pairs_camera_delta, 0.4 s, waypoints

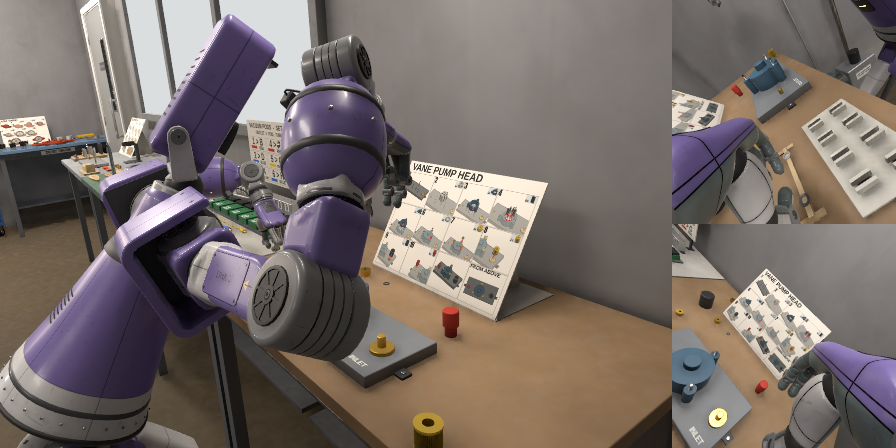R 66 -30 744, 7 95 30, 59 -28 75, 52, tips 15 13 124, 23 80 125, 6 81 125, -10 40 66. L -174 73 1365, 9 96 28, -55 -19 82, 8, tips 17 -30 107, 18 -64 108, 6 -43 74, -10 -40 66. Base. Camera 517, -7 -95 -30

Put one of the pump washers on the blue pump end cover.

R: position x=+0 y=+0 z=+0 grip=+1 thumb thumb_x=+0 thumb_y=-1 thumb_z=+0 index index_x=+0 index_y=+0 index_z=+0 ring ring_x=+0 ring_y=+0 ring_z=+0 | L: position x=+3 y=+48 z=+16 rotation rx=-0.2 ry=-0.5 rz=+0.0 grip=-1 thumb thumb_x=+0 thumb_y=+0 thumb_z=+0 index index_x=+0 index_y=+0 index_z=+0 middle middle_x=+0 middle_y=+0 middle_z=-1 ring ring_x=+0 ring_y=+0 ring_z=-1 | base forward=+0 left=+0 turn_left=+0.0
